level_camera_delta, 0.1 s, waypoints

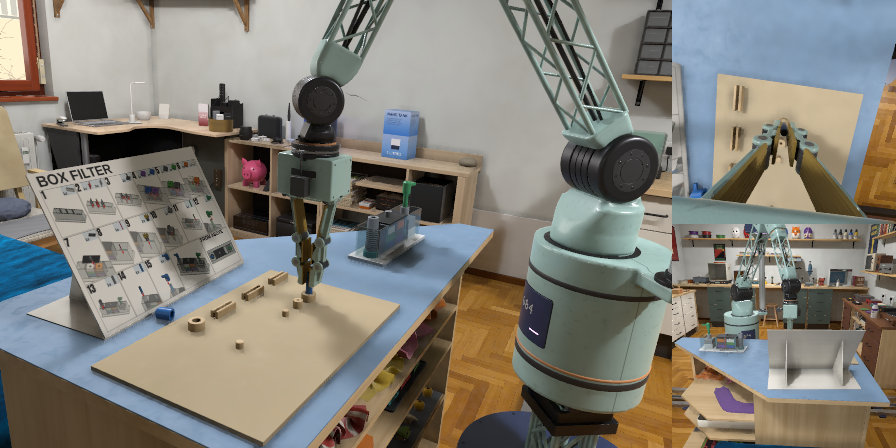R -29 397 967, 0 100 1, 88 0 -47, 13. Base. Camera 465, 2 29 96, 100 -6 0

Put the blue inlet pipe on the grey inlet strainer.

R500482500499500500487 B500500500
